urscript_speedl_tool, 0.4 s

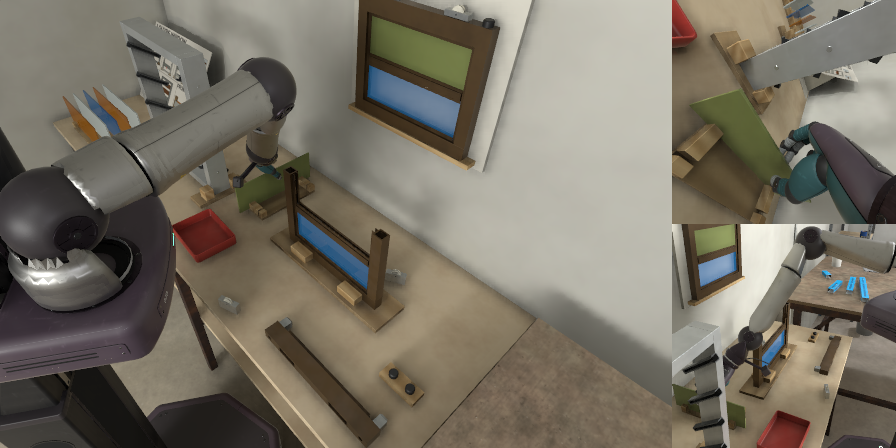R -180 758 1030, 39 85 35, -67 0 74, 26, tips 15 26 124, 23 68 125, 6 67 125, -10 40 66, -22 39 60. Camera 845, 0 68 73, 100 0 0

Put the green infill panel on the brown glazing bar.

speedl(in_tool([0.004, -0.001, 0.003, 0.00, 0.00, 0.00]), a=5)
rq_move(191)
set_thumb([0.000, 0.005, 0.002])
set_index([0.000, -0.004, 0.001])
set_middle([0.000, -0.003, 0.002])
set_ring([0.000, 0.000, 0.000])
set_little([0.000, 0.000, 0.000])
